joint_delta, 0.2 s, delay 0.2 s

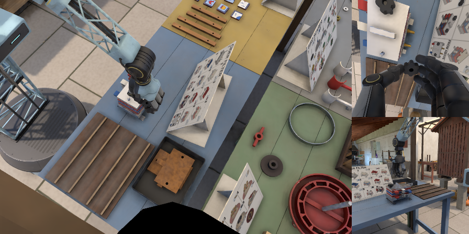R joints -20 44 -10 89 9 47 -1, 783 173 185, 0 0 -100, 99 13 0, 32, tips 0 -27 176, 30 21 177, 0 28 179, -30 21 177. Torso joints 580. Base. Camera 1105 -264 1222, -16 38 -91, 89 45 3

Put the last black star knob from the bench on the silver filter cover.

R579476624537385481107485t500506498i500499500m500490497r500500500 B500500500
